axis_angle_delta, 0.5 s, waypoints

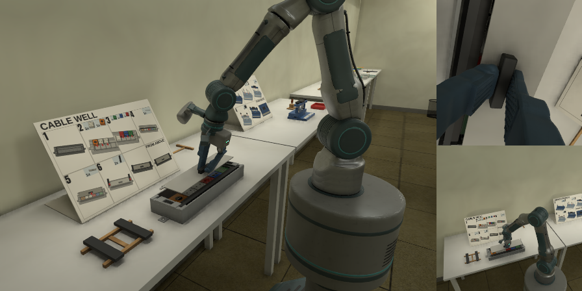R 350 296 86, 26 6 -96, 93 24 27, 14. Base. Camera -299 871 469, 67 -66 -34, -70 -71 0

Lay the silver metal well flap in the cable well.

position: -0.4 1.1 -1.8; rotation: 0.96 0.17 -0.24 0.3; gripper: 0.0
base: 0.0 0.0 0.0
